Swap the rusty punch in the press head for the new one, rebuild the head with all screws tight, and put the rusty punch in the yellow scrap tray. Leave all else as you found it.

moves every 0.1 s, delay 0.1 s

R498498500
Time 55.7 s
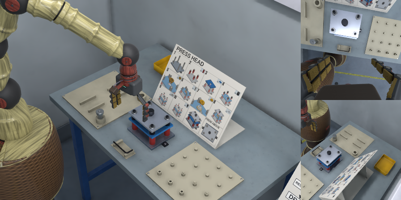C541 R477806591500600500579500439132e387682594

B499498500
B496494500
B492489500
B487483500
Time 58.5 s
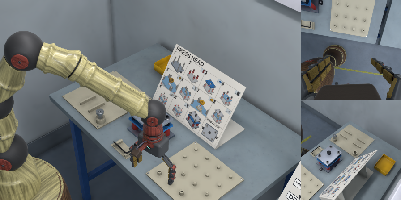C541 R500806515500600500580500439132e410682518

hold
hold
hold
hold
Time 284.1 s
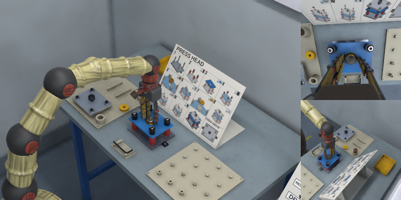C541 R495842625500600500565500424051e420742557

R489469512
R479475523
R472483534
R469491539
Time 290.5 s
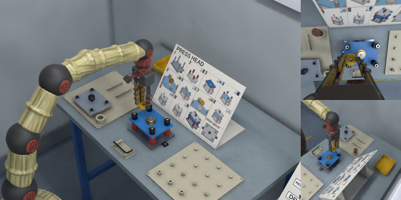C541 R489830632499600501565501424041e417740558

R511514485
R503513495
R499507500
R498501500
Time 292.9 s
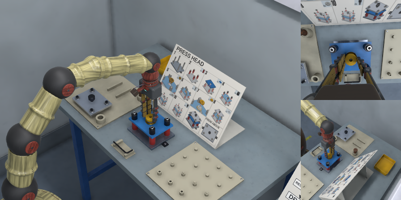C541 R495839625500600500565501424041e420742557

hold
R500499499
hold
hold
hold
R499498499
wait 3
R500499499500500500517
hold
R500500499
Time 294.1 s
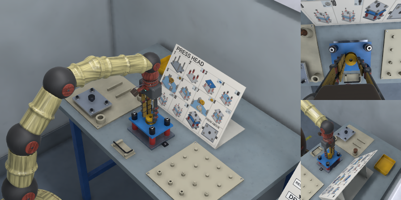C541 R495839625500600500565500424041e420742557

hold
hold
hold
hold
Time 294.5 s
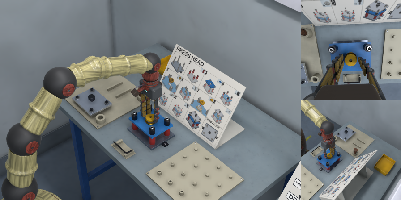C541 R495839625500600500565500424057e420742557

hold
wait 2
R499487500500500500488
R495476502
R481474511
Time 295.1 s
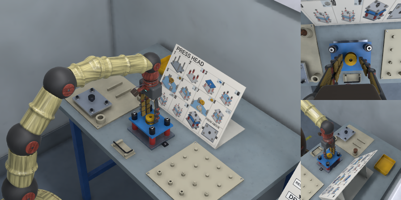C541 R495838625500600500565500424058e420742557

R466481520
R458487526
R457492528
R457495528
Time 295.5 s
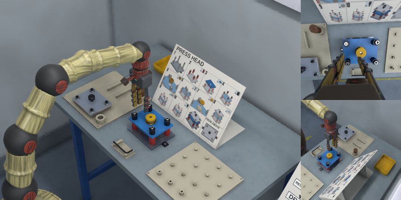C541 R483829633500600500565500424046e413739557

R457496528
R456497528
R456498527
R457499527
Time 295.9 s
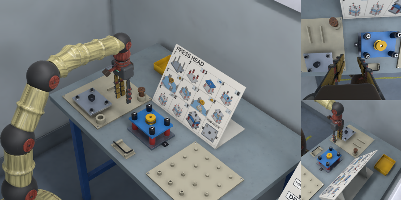C541 R464828645500600500565500424046e406737560

R457501527
R457503527
R457505527
R459509526
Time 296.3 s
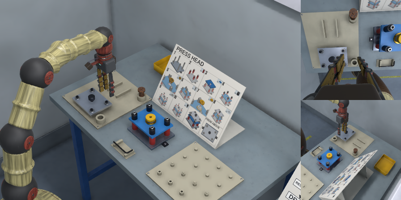C541 R444829657500600500565500424046e400738565

R461513524
R469519519
R478522514501499500500
R489520506
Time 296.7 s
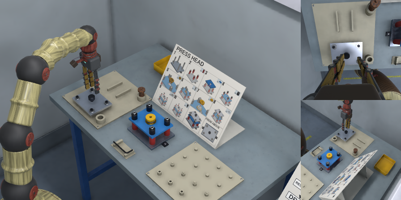C541 R428836668500600500565500424046e395741571

R496514501
R499506499
hold
hold
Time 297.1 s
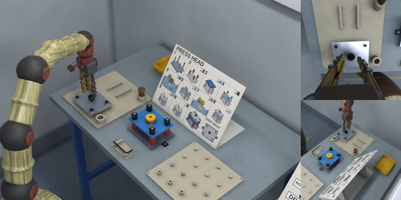C541 R424843670500600500566500425046e395742574

hold
R501499498
hold
R501498498
R501498497
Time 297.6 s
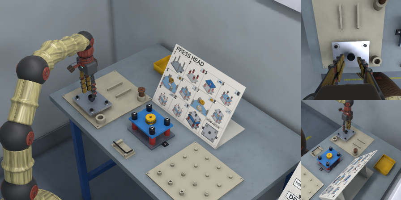C541 R424843670500600500566500425046e395742574

hold
hold
hold
R501508500
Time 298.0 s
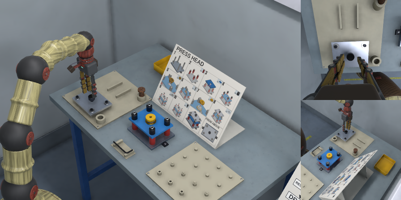C541 R425843670500600500566500425046e395742573

R501517500
R501519499
R500512499
R500504498
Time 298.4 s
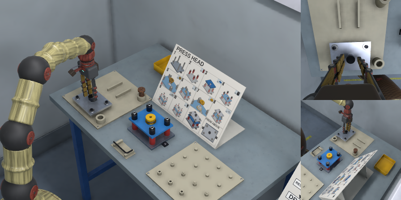C541 R425849670500600500566500424046e395744575

hold
R500498499
R500498499500501500460
R500498499500501500460
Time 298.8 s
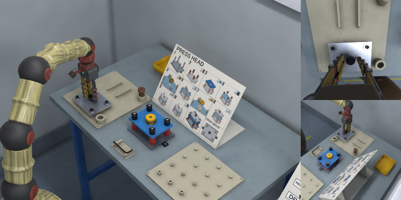C541 R425851670500600500566500425046e395744576

R500498499500500500460
hold
R500498499500500500460
R500498499500500500465
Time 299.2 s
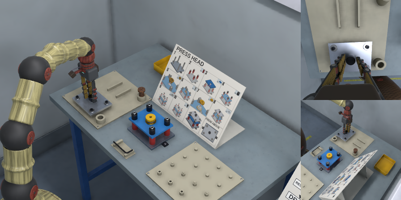C541 R425851670500600500565500424035e396744576

hold
hold
hold
hold
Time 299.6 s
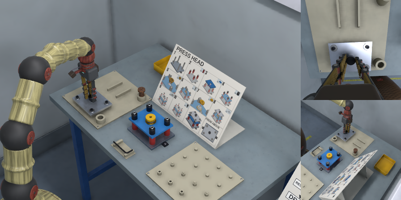C541 R425851670500600500565500424031e396744576

R500492499
R500485499
R501477498
R502472496
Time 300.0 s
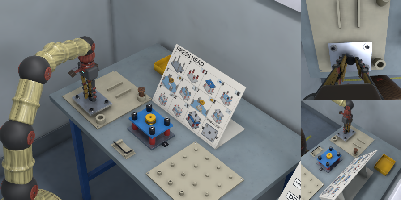C541 R425849670500600500565500424030e395744575

R508465494
R514461490
R521464485
R527471481
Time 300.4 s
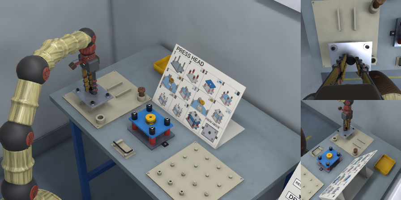C541 R428836668500600500565500424030e395741571

R532478478
R534482476500500500500
R534487475
R535489475
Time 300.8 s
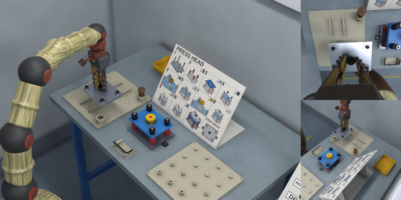C541 R441827660500600500565500424030e399738565

R535491475
R536493475
R536496475
R536497475
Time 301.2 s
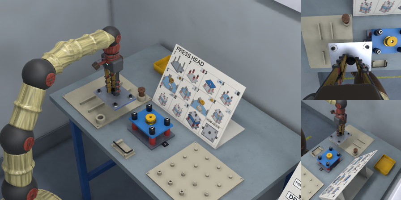C541 R457825650500600500565500424030e403737561

R535497475
R535496475
R535497475
R535498475
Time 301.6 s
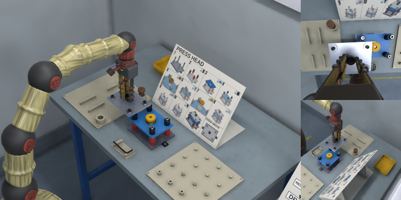C541 R473825640500600500565500424030e409737558

R534499475
R532499476
R528499480
R522500484
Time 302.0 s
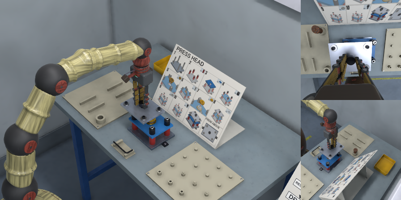C541 R488826630499600500565500424030e415738556

R514502489
R507503494
R502500497
hold
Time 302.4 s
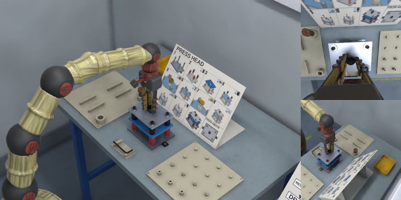C541 R495828625500600500565500424030e418740555

hold
hold
hold
R499497500
R498496501
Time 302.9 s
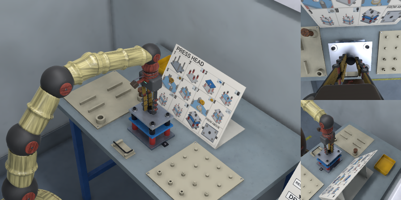C541 R495828625500600500565500424030e418740555

hold
hold
hold
R499497498
R498498498
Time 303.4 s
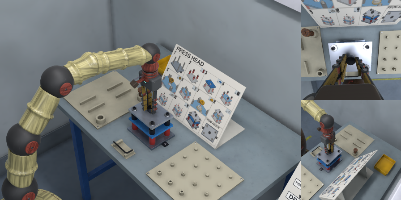C541 R495828625500600500565500424030e418740555

R498499498
R498500498
R499501498
R500501499
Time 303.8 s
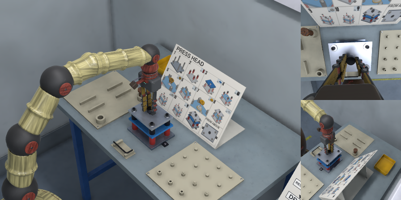C541 R495830625500600500565500424030e418740555

R500501499
R499503499
R499501499
hold
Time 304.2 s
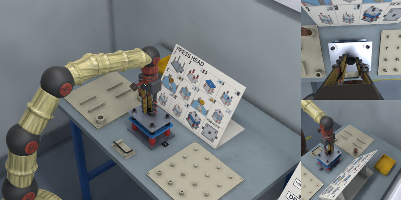C541 R495832625500600500565500424030e418740555

hold
R499500499500499500516
hold
R499499499500500500500
hold
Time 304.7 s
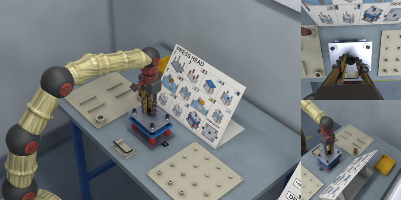C541 R495832625500600500566500425031e418740556

hold
hold
hold
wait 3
R499492499500481500500
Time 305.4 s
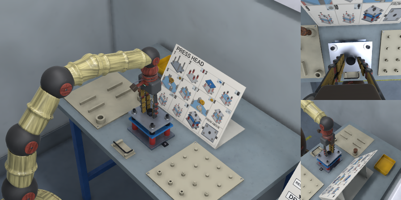C541 R495832625500600500566500425046e418740556

R499486499500461500500
R501482499501454500500
R503484499500453500479
R507488497500453500500
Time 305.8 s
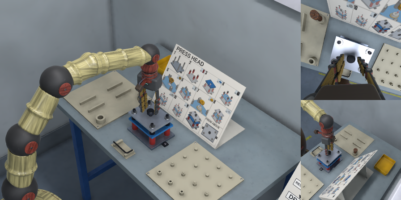C541 R495828625500600500592500461046e418739555

R511492496500453500500
R514494495500453500500
R515496495500453500500
R515498495500453500500
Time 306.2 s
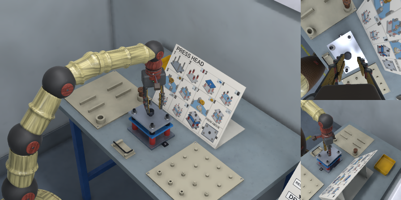C541 R499824624500600500595500531043e420740555

R514498495500452500500
R514498495501452500500
R515500495501453500500
R515501495500453499500
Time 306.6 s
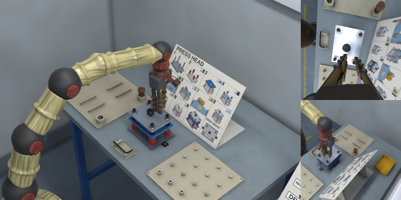C541 R506824622499600500551500586025e425743556

R513503496500453499500
R508506497500457500500
R504508498501464500500
R501505499501479499500
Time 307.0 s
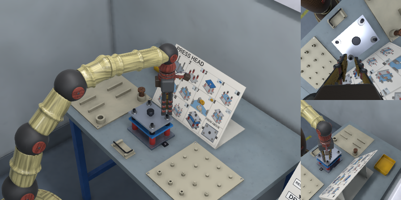C541 R512826620499600500485500599025e429745557

R500500499500493499500
hold
R499498500500500500500
hold
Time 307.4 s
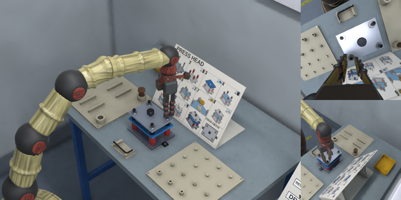C541 R513828620500600500467500594025e429745557

R499499499
R498503499
R498507500
R499508501
R499506500
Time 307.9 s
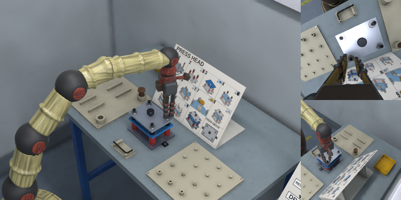C541 R513830620500600500467500594025e429745557

hold
R499499499
hold
R499499499500500500482
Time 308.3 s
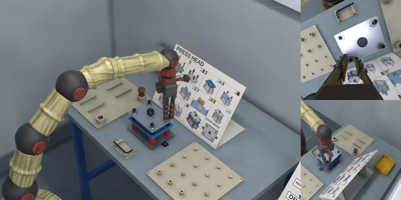C541 R513832621500600500467500594025e430746558

hold
hold
hold
hold
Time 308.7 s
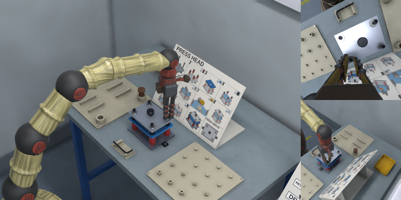C541 R513832621500600500467500594017e430746558

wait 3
R499498499500500500497
R499498499500500500497
R499498499500500500497
R499498499500500500497
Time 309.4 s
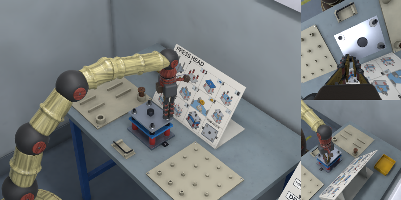C541 R513832621500600500467500594010e430746558

R499498499500500500497
R499498499500500500497
R499498499500500500497
R499498499500500500497
R499498499500500500497
R499498499500500500497
R499498499500513500497
R499498499500536500497
R499499499500552500497
R499499499499557500497
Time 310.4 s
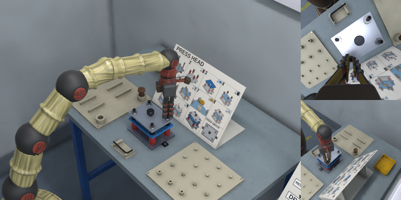C541 R513832621500600500491500600010e430746558

R499499499499558500497
R499499499500558500497
R499499499500558500497
R498499499499558500497
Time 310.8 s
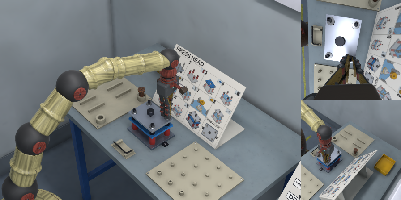C541 R513832621500600501570500572010e430746558

R498499499499558500497
R498499499500558500497
R498499499500558500497
R498499499500558500497
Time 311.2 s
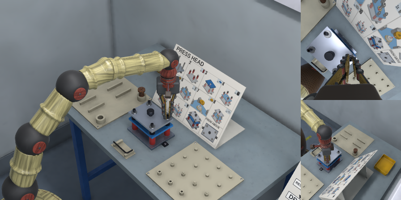C541 R513832620500600500600500492010e430746558

R498499499500557500497
R498499499500557500497
R498499499500558500497
R498499499500558500500
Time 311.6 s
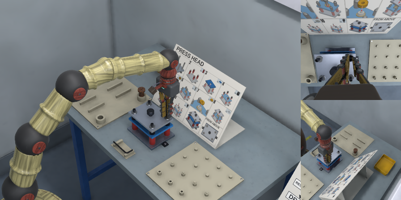C541 R513832620500600500559500419010e429746558

R498499499500558500497
R498499500500558500500
R498499500500558500497
R498499500500558500497
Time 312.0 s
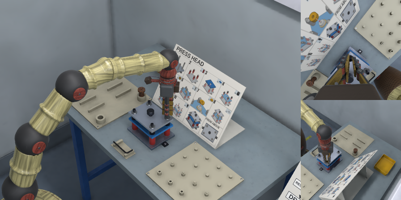C541 R513832620500600500476500403010e429746558

R498499500500558500500
R498499500500558500500
R498499500500558500500
R498499500500558500500
